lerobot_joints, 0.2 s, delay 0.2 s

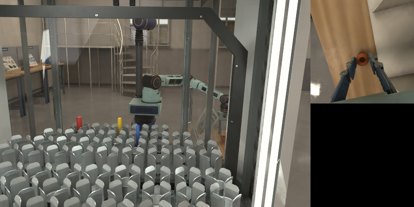R joints -51 92 -71 83 -95 -67 53, 586 76 62, 2 -10 -99, -99 -10 -1, 39. Torso joints 458. Base. Camera 214 -1937 779, -8 97 -23, 100 8 2
{"j1.pos": -50.6, "j2.pos": 91.5, "j3.pos": -71.4, "j4.pos": 83.4, "j5.pos": -95.4, "j6.pos": -67.2, "j7.pos": 52.8, "grip.pos": 28, "t1.pos": 458.5, "forward.pos": 0.0, "left.pos": 0.0, "turn_left.pos": 0.0}

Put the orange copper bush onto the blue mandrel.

{"j1.pos": -52.6, "j2.pos": 84.0, "j3.pos": -77.1, "j4.pos": 88.8, "j5.pos": -100.9, "j6.pos": -73.0, "j7.pos": 50.5, "grip.pos": 21, "t1.pos": 458.6, "forward.pos": 0.0, "left.pos": 0.1, "turn_left.pos": 0.0}
